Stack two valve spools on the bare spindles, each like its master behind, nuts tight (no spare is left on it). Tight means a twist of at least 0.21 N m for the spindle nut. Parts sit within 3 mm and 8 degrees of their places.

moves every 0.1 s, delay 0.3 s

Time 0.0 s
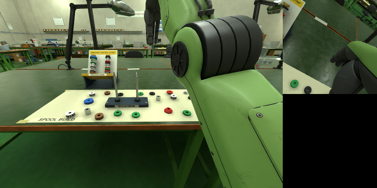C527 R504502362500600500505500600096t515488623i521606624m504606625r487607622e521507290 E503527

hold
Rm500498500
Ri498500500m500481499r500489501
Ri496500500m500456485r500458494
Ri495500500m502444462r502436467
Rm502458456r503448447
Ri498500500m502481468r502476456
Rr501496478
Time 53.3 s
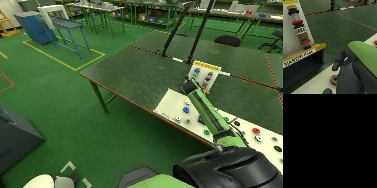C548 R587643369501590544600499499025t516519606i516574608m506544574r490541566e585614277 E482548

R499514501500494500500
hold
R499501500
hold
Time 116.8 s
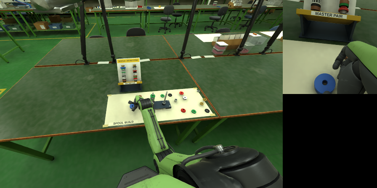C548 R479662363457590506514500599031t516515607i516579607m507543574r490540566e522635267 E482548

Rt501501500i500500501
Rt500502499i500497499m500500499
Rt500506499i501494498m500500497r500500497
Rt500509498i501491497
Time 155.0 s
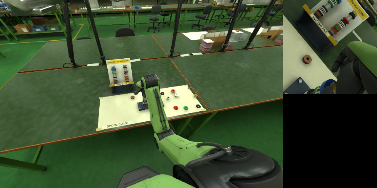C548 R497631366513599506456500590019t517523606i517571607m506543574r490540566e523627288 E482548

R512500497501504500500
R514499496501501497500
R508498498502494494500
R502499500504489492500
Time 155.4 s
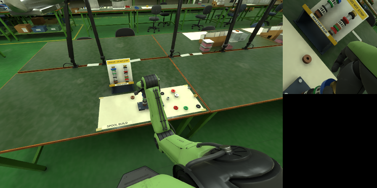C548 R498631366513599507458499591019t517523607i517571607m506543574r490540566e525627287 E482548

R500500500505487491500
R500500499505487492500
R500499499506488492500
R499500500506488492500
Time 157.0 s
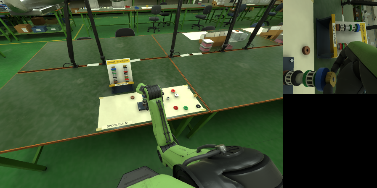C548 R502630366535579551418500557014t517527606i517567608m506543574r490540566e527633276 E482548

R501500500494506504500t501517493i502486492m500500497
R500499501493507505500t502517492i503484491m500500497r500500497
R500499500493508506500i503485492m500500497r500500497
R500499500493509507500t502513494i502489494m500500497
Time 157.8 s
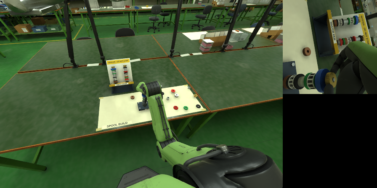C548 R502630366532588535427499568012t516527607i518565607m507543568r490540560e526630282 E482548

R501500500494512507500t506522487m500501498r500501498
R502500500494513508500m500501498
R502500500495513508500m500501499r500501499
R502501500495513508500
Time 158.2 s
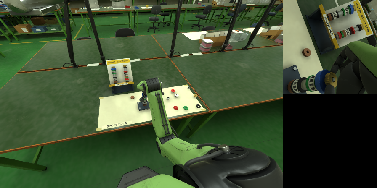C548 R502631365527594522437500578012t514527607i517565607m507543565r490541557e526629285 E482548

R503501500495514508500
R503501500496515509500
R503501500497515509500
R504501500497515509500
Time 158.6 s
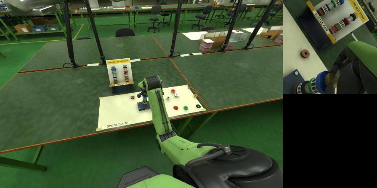C548 R501631365517598509455500589012t513528607i517565607m507544563r490543556e526627287 E482548

R504502500497516509500
R504502500497512507500t508523486
R505502500498506503500
hold
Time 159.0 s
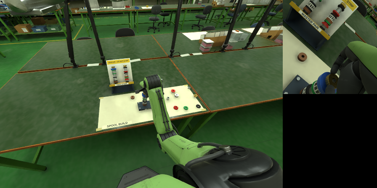C548 R501630365507600503472499596013t513528608i517566608m507545563r490543556e527627288 E482548

R506502499500501500500
hold
hold
R505502500499508504500
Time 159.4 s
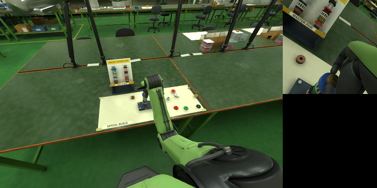C548 R501630365500600500482500598012t516528607i517565607m507545563r490543556e528627288 E482548

R504501500498513509500
R504501500499510506500
hold
hold
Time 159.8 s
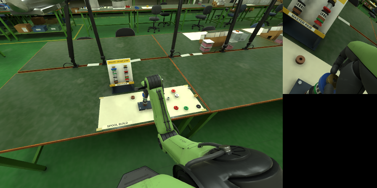C548 R501630365496600500489499599012t516528607i517565608m507545563r490543556e529628288 E482548

Rt506518492i503484492
R504500500t502506497i501494498
Rt500499500i500501500
R505499499
R511491499500503500500t499498500i499502500
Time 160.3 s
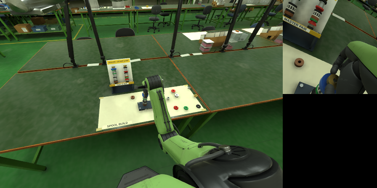C548 R500630365492600500494500600012t515528607i518565608m507545563r490543556e529628287 E482548

R517480500501506500500t499497500i499503500
R525475498502510500500t499492500i499507499m500499502r500499502
R532476497503514501500t500491501i499509500m500499506r500499505
R534485499504516502500t500493500r500499505
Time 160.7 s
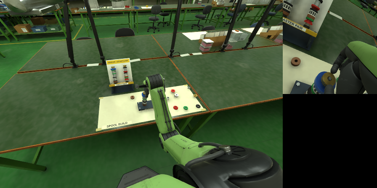C548 R503628364492600500497500600014t515526607i517567608m507545563r490543556e529627288 E482548

R533497503504516502500t501497499m500500506r500499506
R530509507502516503500m500500506r500499505
R528517510501517504500t501500499r500499504
R528523510501517505500
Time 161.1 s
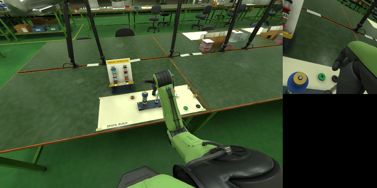C548 R516620364491599507519495598027t515517608i516576608m507543568r490541561e539625292 E482548

R530526509502517505500r500500501
R531530506502517505500
R532532503502516505500
R533534500503516505500
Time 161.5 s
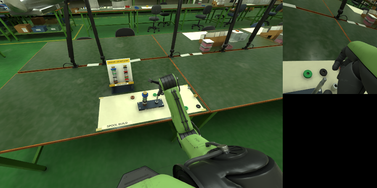C548 R528628369487598512543495590028t516517606i516576608m506543574r490540565e551625288 E482548

R535535496504516505500
R536534491505516505500
R535532486505515506500
R532529481506514507500
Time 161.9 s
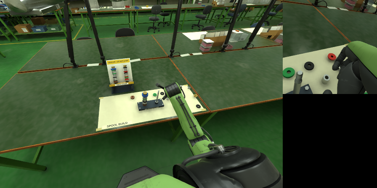C548 R544644370483596521567496574028t516517606i516576608m506543574r490540566e565626278 E482548

R529525478506513507500
R523519478505510506500
R516512482504507505500
R508506490502504503500
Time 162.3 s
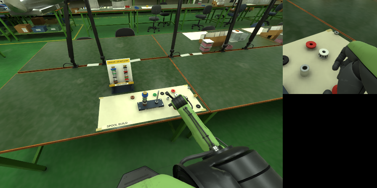C548 R558657362479592533582498558028t516517606i516576608m506543574r490540566e579623265 E482548

R503502497
R500500500500500500500
hold
R500501500
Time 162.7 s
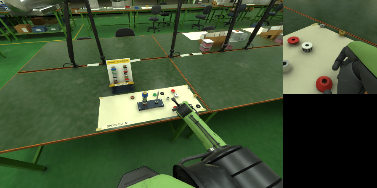C548 R562660358477590538585500552028t516517606i516576608m506543574r490540566e585621259 E482548

R499505504500498500500
R498510508500496500500
R498511508500496500500
R498510505500496500500t501504500i501496500
R499508503500497500500t501505500i501495500
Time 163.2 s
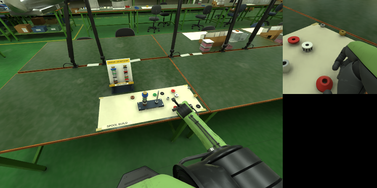C548 R562662359476590537584500554028t516517606i516576608m506543574r490540566e584621260 E482548

R500507501500498500500i501495500
Rt500503500i500495500
R500501500500499500500i500495500
Rt500501500i500495500
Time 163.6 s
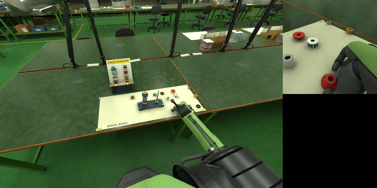C548 R561666361474590536581500558022t517521606i517573608m506543574r490540566e582623260 E482548

Rt500496500i501495500
Rt500502499i500497499
R500499500t501507498i501495497m500500497r500500497
R500493499500502500500t501512497i501494496
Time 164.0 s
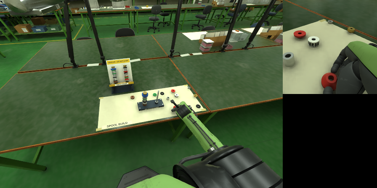C548 R561667361474590536581500559018t516522607i517568608m506543574r490540566e582623260 E482548

R498484500500504500500t501510497i502492496m500500497r500500497
R491472502500504500500t500510497i502489496m500500497r500500497
R481463503m500500497
R472460504500499500500t500510496m500500497r500500497
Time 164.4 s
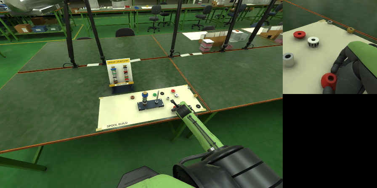C548 R561665361475590536582500557018t517523607i517568608m507543571r490540563e582622260 E482548

R467459506500496500500
R465460506500494500500m500500497r500501497
R464461505500492500500
R464462504500491500500
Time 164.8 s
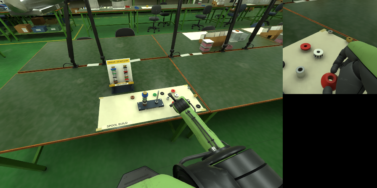C548 R552649362475590537583500556018t517523607i517568608m507543568r490540560e577624267 E482548

R466462504500491500500m500501498r500501498
R472468504499492500500
R479477504499494500500
R488488502500496500500
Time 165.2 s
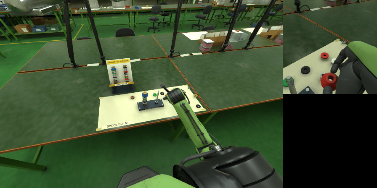C548 R539633364472590534576499565018t517523607i517568608m507543565r490541558e567626275 E482548

R496496500
hold
hold
hold
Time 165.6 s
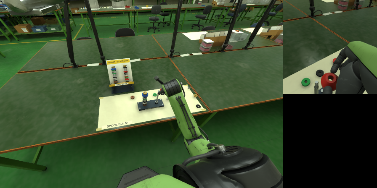C548 R529623365469590531570499572018t517523607i517568608m507544564r490542556e558627283 E482548

hold
R493503507500497500500
R487506513500494500500
R487507512500495500500
R492508507500496500500
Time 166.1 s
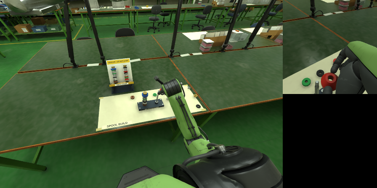C548 R528623367468590531569499573018t517523607i517568608m507544564r490542556e557627283 E482548

R496509503
R499510500
R500513500500499500500
R500516500
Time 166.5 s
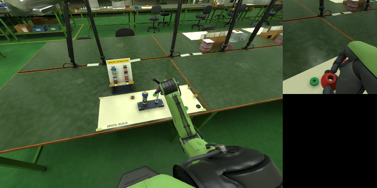C548 R524627370466590528564500577018t517523607i517568608m507544564r490542556e553628283 E482548

R500517500500499500500
R500520500500498500500
R500529500501497500500
R500536499501497500500
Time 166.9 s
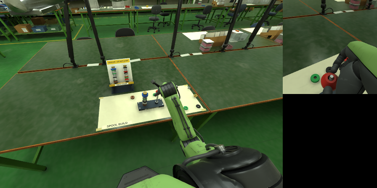C548 R524632370466590528563500578018t517524607i517568608m507544564r490542556e554629281 E482548

R499537500500497500500
R498535501500497500500
R499528500500497500500
R500520500t500507497i501491496m500500499r500501500
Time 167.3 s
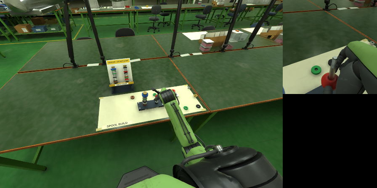C548 R524648370465590526559500581018t517524607i517568609m507544564r490542556e555632273 E482548

R500511500500499500500t500502499i500497499
R500504500t500499500i500501500m500500501r500499500
R500501500t500497500i500502500m500500501r500499500
Rt500496501i500504500
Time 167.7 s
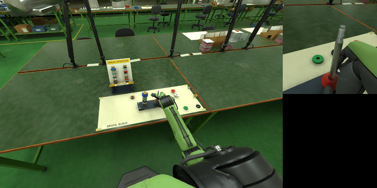C548 R524657370464590525557500583018t516524607i517569609m507544563r490543556e554633270 E482548

Rt500495500i500505500
Rt500496500i500506499m500499504r500499504
Ri499504499m500499507r500498506
Rm500499507r500499508
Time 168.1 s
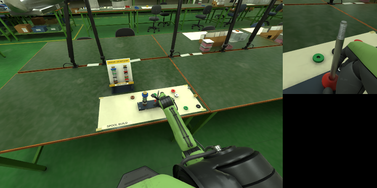C548 R524658370464590525556500583024t516520607i517573609m507544564r490542556e554633270 E482548

R501500500m500500506
R501499500r500500504
hold
Rm500500501
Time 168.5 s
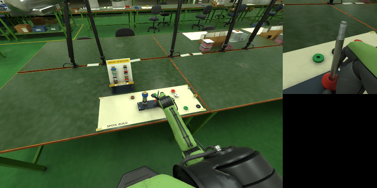C548 R524657370464590525556500583027t516517607i516576608m507543572r490540564e555633270 E482548

R500500500
hold
R504494498500502500500
R510484493500505500500
R519481489499509501500
R529488487498513501500
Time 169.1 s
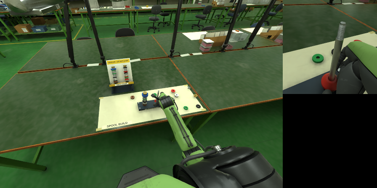C548 R524657370464590525556500583028t516517607i516576608m507543574r490540566e555633270 E482548

R538499488498515500500
R543510490498516500500
R544516490498517500500
R545517491498517500500
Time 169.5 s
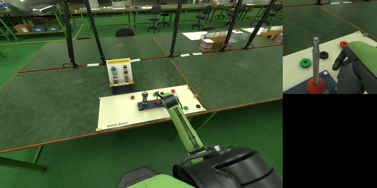C548 R533651366466590529567501574028t516517607i516576608m507543574r490540566e562631269 E482548

R545514492499517500500
R546511491500517499500
R546508491500516498500t500501500i500499500
R544505492501516498500
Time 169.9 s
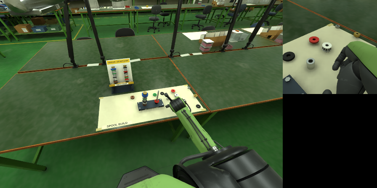C548 R554658362475591534585504553028t516517607i516577608m507543574r490540566e578624264 E482548

R538502493502514498500
R530500494502511498500
R519499496501507499500
R508499499
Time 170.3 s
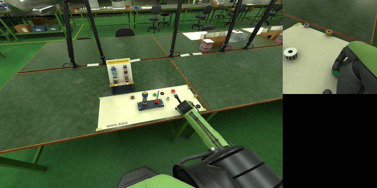C548 R574661358485590540595502531027t516518607i516576608m507543574r490540566e587618262 E482548

hold
R501499500500500500500
hold
hold
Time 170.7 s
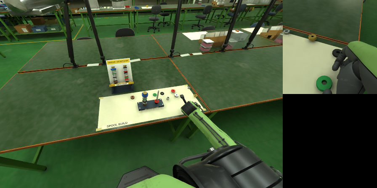C548 R581661357490590543597500523026t516518607i516576608m507543574r490540566e590616262 E482548

hold
R499504503500497500500
R499509506500494500500
R500510507500494500500
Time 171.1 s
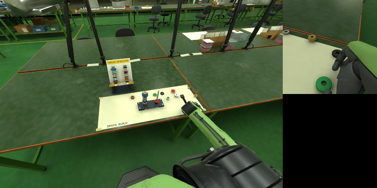C548 R581661357490590543597500523026t516518607i516576608m507543574r490540566e590615262 E482548

R500509506500495500500t501504500i501496500
R499507504500496500500t501505500i501495500
R500505502500497500500i501495500
Ri500495500
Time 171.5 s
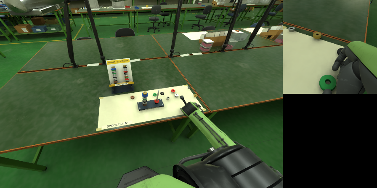C548 R581665360487590542595500531025t516519607i516575608m507543574r490540566e589616262 E482548

R500501500i501495500
Ri501495500
Rt500502500i500500499
Rt500502499i500498499
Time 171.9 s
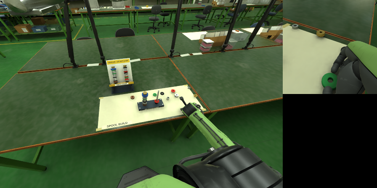C548 R581666360486590541594500533018t517523607i517569608m507543574r490540566e589617262 E482548

R500499500t500505498i501495498m500500497r500500497
R500496500500502500500t500507497i501491497
R500491500500504500500m500500497r500500497
R495481500500505500500m500500497r500500497
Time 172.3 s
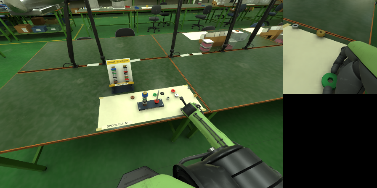C548 R581666360486590541594500533017t517524607i517568608m507543574r490540566e589617262 E482548

R489473501500505500500t500504499i501494498m500500497
R477470503500499500500m500500497r500500497
R466471505500492500500m500500497r500501497
R460472506500488500500m500500497
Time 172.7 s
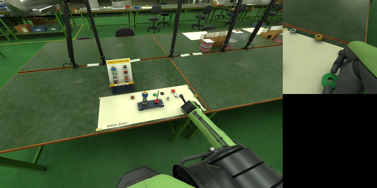C548 R579659361489590543596500526016t518524607i517568608m507543569r490540561e588616264 E482548

R458472506500487500500m500500497r500501498
R458472506500487500500m500501498r500501498
R459472506500487500500
R459472505500487500500
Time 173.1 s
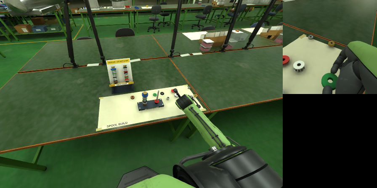C548 R562646363483590540591499541016t518524607i517567608m507543565r490541558e582620268 E482548

R459472504500486500500
R459473504500486500500
R462474504500487500500
R469479503500489500500
